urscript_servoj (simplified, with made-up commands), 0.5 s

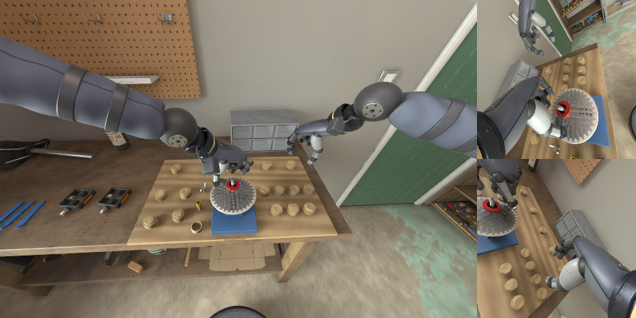R joints 109 58 -95 111 94 -61 15, 522 -179 226, 0 -1 -100, 76 65 -1, 47, tips 15 15 124, 24 78 125, 7 78 125, -10 41 66, -21 39 59. L joints 142 26 -137 122 110 -19 22, 441 28 197, 1 -1 -100, -55 83 -1, 30, tips 15 -16 108, 16 -78 108, 6 -43 74, -10 -40 66, -22 -39 59. Torso joints 704. Base. Camera 134 2 543, 75 3 -66, 3 -100 0
right: servoj([1.8976, 1.0052, -1.6665, 1.9385, 1.6341, -1.0566, 0.2693])
right: rq_move(129)
right: set_thumb([0.015, 0.015, 0.124])
right: set_index([0.024, 0.078, 0.125])
right: set_middle([0.007, 0.078, 0.125])
right: set_ring([-0.010, 0.041, 0.066])
right: set_little([-0.021, 0.039, 0.059])
left: servoj([2.4845, 0.4509, -2.3974, 2.1308, 1.9168, -0.3345, 0.3816])
left: rq_move(175)
left: set_thumb([0.015, -0.016, 0.108])
left: set_index([0.016, -0.078, 0.108])
left: set_middle([0.006, -0.043, 0.074])
left: set_ring([-0.010, -0.040, 0.066])
left: set_little([-0.022, -0.039, 0.059])
set_torso([0.704])
set_base([0.000, 0.000, 0.0000])

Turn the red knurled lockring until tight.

right: servoj([1.8986, 1.0011, -1.6663, 1.9362, 1.6336, -1.0576, 0.2713])
right: rq_move(130)
right: set_thumb([0.015, 0.016, 0.124])
right: set_middle([0.006, 0.078, 0.125])
right: set_little([-0.022, 0.039, 0.059])
left: servoj([2.6468, 0.2419, -2.5038, 2.2145, 1.3846, -0.3307, 1.4079])
left: rq_move(171)
left: set_thumb([0.015, -0.015, 0.108])
left: set_index([0.015, -0.079, 0.108])
left: set_middle([0.006, -0.044, 0.074])
left: set_little([-0.021, -0.039, 0.060])
set_base([0.000, 0.000, 0.0002])
